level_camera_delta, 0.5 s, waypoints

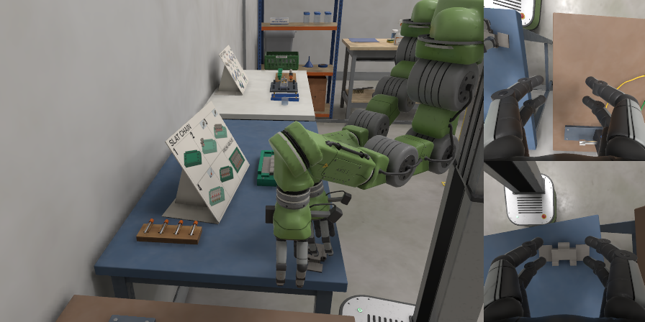R 205 614 797, 25 97 -7, -27 0 -96, 64, tips 18 -40 147, 18 40 147, -18 40 146, -18 -40 147. L 86 507 583, 0 100 0, -8 0 -100, 64, tips 18 40 146, 18 -40 147, -18 -40 146, -18 40 147. Base. Camera 672, -1 43 90, 100 2 0

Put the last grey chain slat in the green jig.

R501533503500500500501t500499500i500500500m500500500r500500500 L500500500500500500499t500500500i500500500m500500500r500499500
